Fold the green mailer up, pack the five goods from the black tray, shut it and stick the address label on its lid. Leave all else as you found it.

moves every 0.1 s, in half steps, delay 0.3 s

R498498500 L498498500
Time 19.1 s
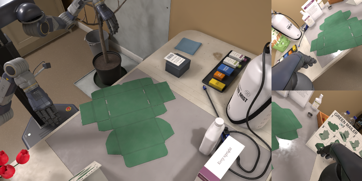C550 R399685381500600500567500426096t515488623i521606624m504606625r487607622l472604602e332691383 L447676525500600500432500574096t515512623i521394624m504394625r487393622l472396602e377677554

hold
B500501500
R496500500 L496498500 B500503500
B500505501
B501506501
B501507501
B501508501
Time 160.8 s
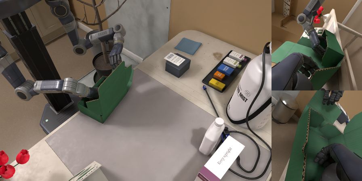C550 R438736432511599487581499559046t515515624i521574625m504578625r487578621l472580609e341707433 L462720485526580446546539580042t515481624i521425625m504424625r488424622l472422609e394714534

Ri502513501
hold
Ri502514501 L502500500
L504502500
hold
Ri501515501 L502500500
hold
Ri501516501
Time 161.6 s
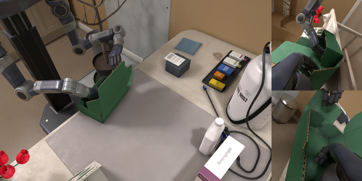C550 R437736431511599487581499559046t515516624i521576625m504578625r487578621l472580609e341707433 L462720485526580446546539580042t515481624i521425625m504424625r488424622l472422609e394714533

Ri501516502 Lt500495500i500504500m500505500r500505500l500506500
Ri501517502
Li500504500m500505500r500505500l500506500
Rt500501500 Lt500497500i500504500m500505500r500505500l500506500
Ri502518500 Lt500497500i500504500m500505500r500505500l500505500
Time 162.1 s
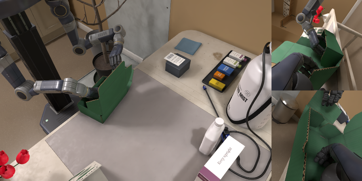C550 R437736431511599487581499559047t515515624i521576625m504578625r487578621l472580609e341707433 L462720485527580446546539580038t515480624i521426625m504426625r488426622l472425609e394714533

Ri502518499 Li500504500m500505500r500505500l500505500
Lt500497500i500504500m500505500r500505500l500505500
Ri502518499 Lt500497500i500504500m500505500r500505500l500505500
Lt500497500i500504500m500505500r500505500l500505500
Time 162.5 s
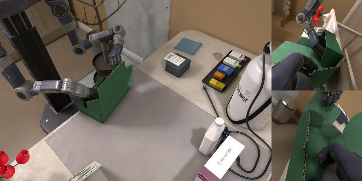C550 R437736431511599488581498559047t515515624i521576626m504578625r487578621l472580609e341707433 L462720485527580446546539580028t515475624i521431625m504432625r488433622l472432609e394714533

Ri502518500 Lt500496500i500504500m500505500r500505500l500505500
Rt500501500 Lt500496500i500504500m500505500r500505500l500505500
Lt500496500i500505500m500505500r500505500l500505500
Ri501518500 Lt500496500i500505500m500506500r500505500l500505500
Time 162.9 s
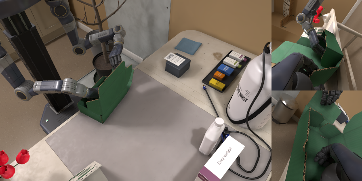C550 R437736431511599487581499559047t515515624i521577625m504578625r487578621l472580609e341707433 L462720485527580446546539580020t515472624i521436625m504438625r488438622l472438609e394714533

Lt500496500i500505500m500506500r500505500l500505500
Lt500496500i500505500m500506499r500505500
Lt500496500i500505500
Ri501519499 Lt500496500i500505500m500502500
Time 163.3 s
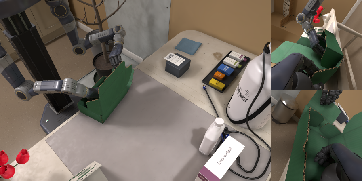C550 R437736431511599487581499559047t515515624i521577625m504578625r487578621l472580609e341707433 L462720485527580446546539580009t515467624i521442625m504445626r488445622l472444609e394714533

Lt500498500i500504500
Lt501488496i500506497m500503498r500504500l500504500
Ri502514500 Lt503475489i499512494m501507496
Ri502510500 Lt504466482i499517491m501510494
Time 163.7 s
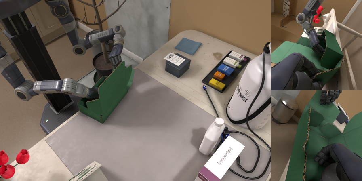C550 R437736431511599487581499559047t515516624i521578625m504578625r487578621l472580609e341707433 L462720485527580446546539580001t515464624i521447626m504449626r488449622l472446609e394714533

Ri502509501 Lt504468483r501506497
Ri502507501 Li499518491m500511494r501507497
R498504500498496506500t500502500i502506501 L502500500500500500500t504469484l500501500
R498464492498494506500i502505501
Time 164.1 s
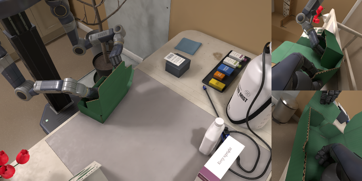C550 R437736431510599487581499559051t515515624i521585625m504578625r487578621l472580609e341707433 L462720485527580446546539580000t515461623i518448625m505449625r487451623l472450609e394714533

R502422486498492504500t500501500i501501500 Lt503468483i498516492m503509495
R502396484498492502500i499492500
R508412506502490504500t500499500i498490499 L496506506494500504500
R520446544504486506500i499491499 L502520512482500510500
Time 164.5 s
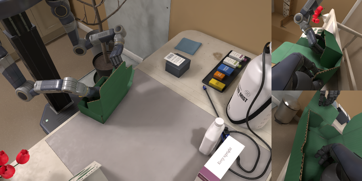C550 R437731430509599487579501561052t515517624i523590626m504578625r487578621l472580609e342706432 L463720485526580446546539580000t517462624i523449625m502451624r487453622l472451609e394714534

R534474572506484506500 L508530518474500514500
R540490582506484508500i500498500 L510532522472500516500t500467483i496517492
R540498586508484508500 L506524518480498512500
R536500588508484506500 L502510508492498506500
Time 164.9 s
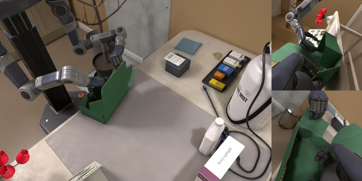C550 R441715435507599489573502568047t515516624i521579625m504578625r487578621l472580609e352700427 L463723487522576439544548576000t518462624i523449625m503451624r487454621l472451609e394714533

R532506584508484506500
R532518576508486506500
R526540554506490504500
R512564524
